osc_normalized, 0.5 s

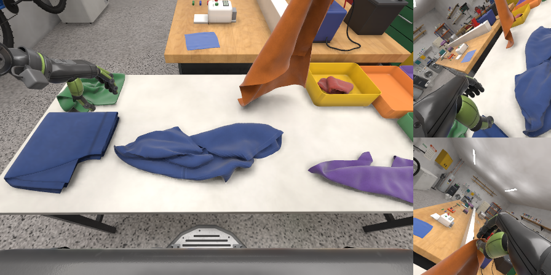R 622 -252 478, 60 2 -80, 80 2 60, 3, tips 15 40 123, 21 57 124, 4 60 125, -12 53 121, -27 55 109. L 468 294 198, 8 -6 -100, -82 57 -10, 60, tips 15 -9 124, 21 -84 125, 4 -84 125, -13 -85 122, -27 -86 110. Base. Head 0 55. Camera 94 1 538, 57 0 -82, 0 -100 0

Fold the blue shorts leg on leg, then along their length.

[-0.128, -0.591, 0.124, 0.004, -0.035, -0.042, 1.00, 0.000, 0.000, 0.000, 0.000, 0.000, 0.000, 0.000, 0.000, 0.000, 0.000, 0.000, 0.000, 0.000, 0.000, 0.000, 0.000, -0.002, 0.001, 0.000, 0.000, 0.000, -0.26, 0.000, 0.000, 0.000, 0.000, 0.000, 0.000, 0.000, 0.000, 0.000, 0.000, 0.000, 0.000, 0.000, 0.000, 0.000, 0.000, 0.000, 0.000, 0.000, 0.000]
